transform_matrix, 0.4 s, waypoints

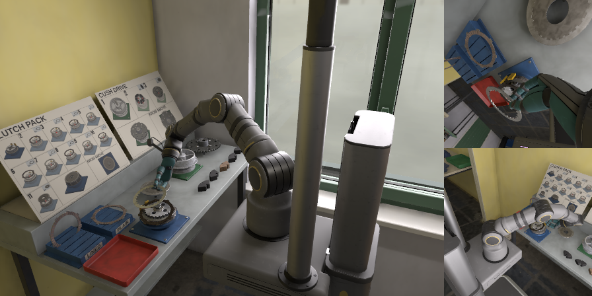R 477 -50 127, -22 97 -2, 1 -2 -100, 0, tips 13 35 105, 20 46 105, 6 44 106. Base. Camera -181 780 744, 40 -81 -42, -90 -43 -2
matrix: 0.975 0.008 -0.223 0.477 0.223 -0.021 0.975 -0.050 0.003 -1.000 -0.022 0.127; gripper: 0.000; thumb: 0.013 0.035 0.105; index: 0.020 0.046 0.105; middle: 0.006 0.044 0.106
base: 0.000 0.000 0.000

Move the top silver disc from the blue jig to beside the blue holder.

matrix: 0.987 0.003 0.162 0.510 -0.162 -0.011 0.987 -0.042 0.005 -1.000 -0.010 0.126; thumb: 0.014 0.046 0.101; index: 0.019 0.042 0.104; middle: 0.005 0.040 0.104
